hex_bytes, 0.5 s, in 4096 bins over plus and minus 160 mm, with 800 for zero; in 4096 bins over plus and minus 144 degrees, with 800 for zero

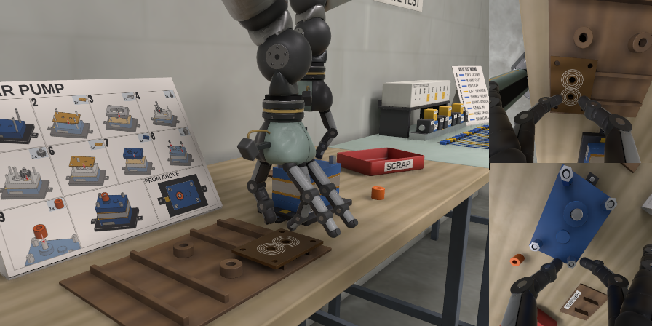R 136 174 923, 0 100 0, -99 0 14, 26, tips 0 -21 146, 23 103 129, 0 22 147, -23 102 129. L 54 220 629, -1 100 0, -74 0 67, 23, tips 0 21 145, 23 -103 129, 0 -20 146, -23 -103 129. Base. Camera 287, 0 21 98, 100 1 0

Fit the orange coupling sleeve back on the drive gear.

808806744800800800CD78008097F38008008008007EB7FD800800800800800800800800800D0F800800800800800800800800800800800800800800800
